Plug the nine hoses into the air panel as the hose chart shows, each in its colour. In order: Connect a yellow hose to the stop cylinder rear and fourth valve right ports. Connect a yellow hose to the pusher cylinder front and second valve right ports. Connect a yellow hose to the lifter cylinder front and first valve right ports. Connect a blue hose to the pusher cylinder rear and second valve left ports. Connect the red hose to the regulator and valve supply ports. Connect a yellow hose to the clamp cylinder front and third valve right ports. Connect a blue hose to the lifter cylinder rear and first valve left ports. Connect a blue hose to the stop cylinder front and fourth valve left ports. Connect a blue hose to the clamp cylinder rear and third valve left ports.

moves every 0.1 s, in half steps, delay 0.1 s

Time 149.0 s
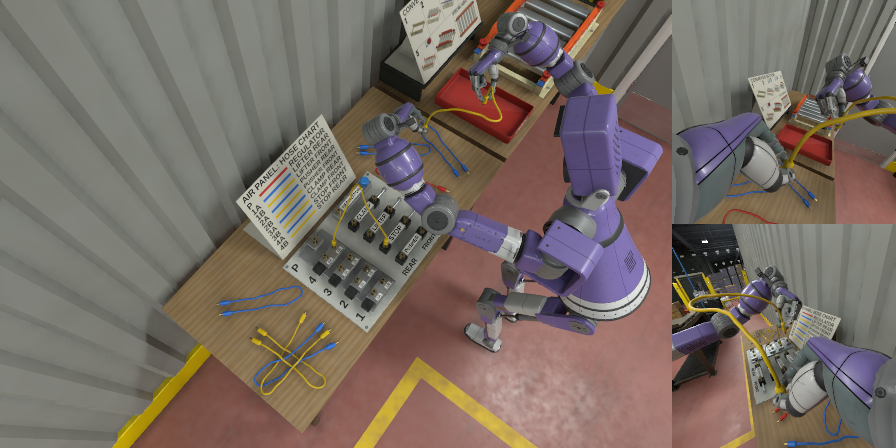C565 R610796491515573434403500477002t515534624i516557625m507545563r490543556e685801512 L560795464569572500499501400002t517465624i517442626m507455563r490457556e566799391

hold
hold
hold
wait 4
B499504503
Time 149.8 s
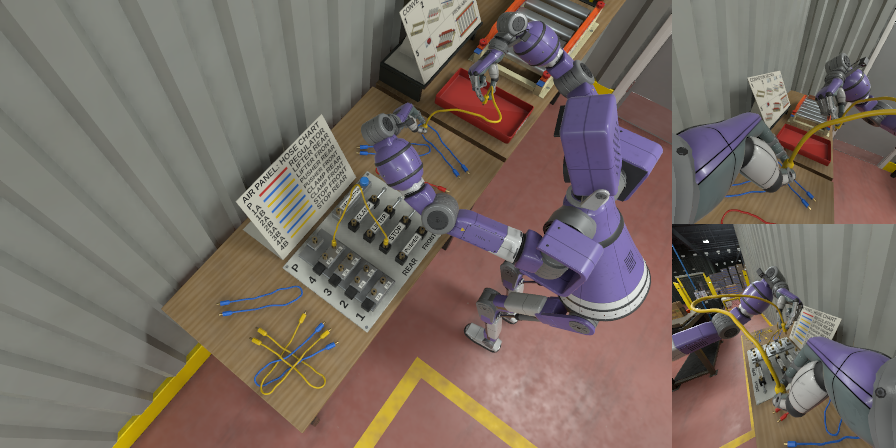C565 R610796491516573434403500477002t515534624i516557625m507545563r490543556e685801512 L560796464570572499499501400002t517465624i517442626m507455563r490457556e566798392

B498509506
B497515510
B496520513
B494524516
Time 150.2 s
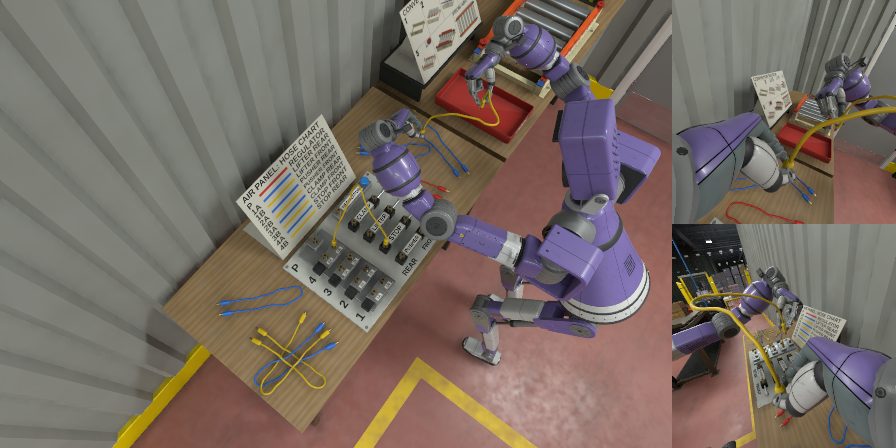C565 R606796486517573434403500475002t515534624i516557625m507545563r490543556e681801509 L556796457570572501501501400002t517465624i517442626m507455563r490457556e565798387

B493528519
B493531521
B492534522
B491536524
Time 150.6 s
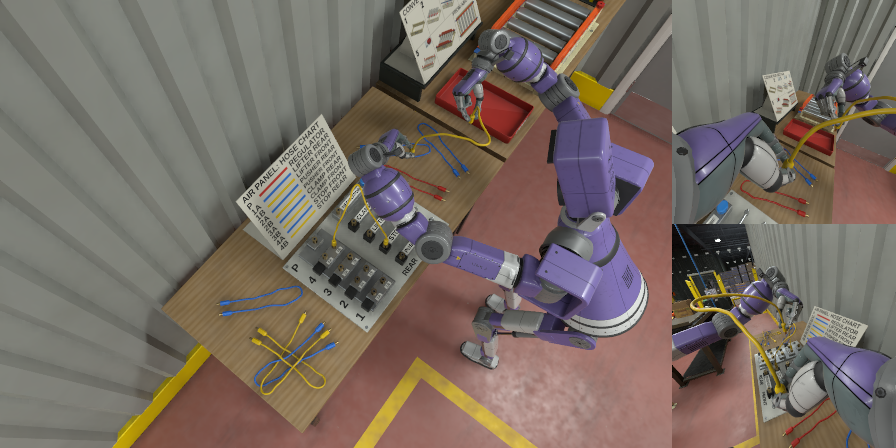C565 R595796470521573435405500469002t515534624i516557625m507545563r490543556e670801498 L547796439569572505506501400002t517465624i517442626m507455563r490457556e560798370

B491537525
B491537525
R501500503 B491538525
B491536524
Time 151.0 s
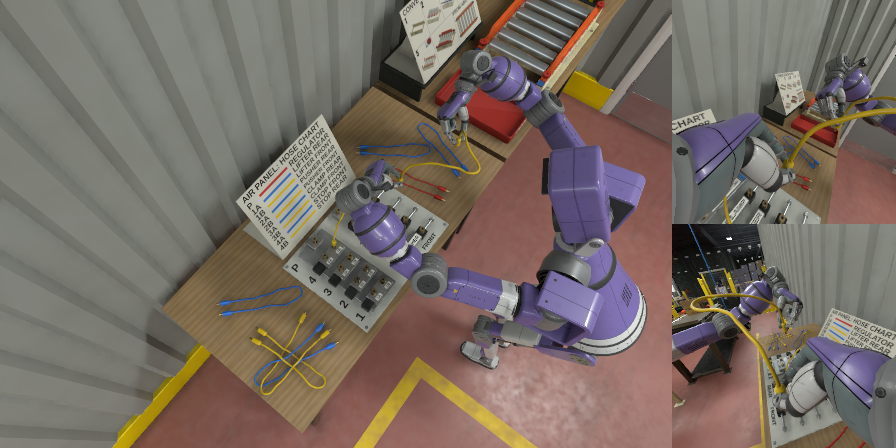C565 R583796449525573437407500462002t515534624i516557625m507545563r490543556e655801482 L537796414569572510514501401002t517465624i517442626m507455563r490457556e555798347

B492534524
B493532522
B494528519
B494525517
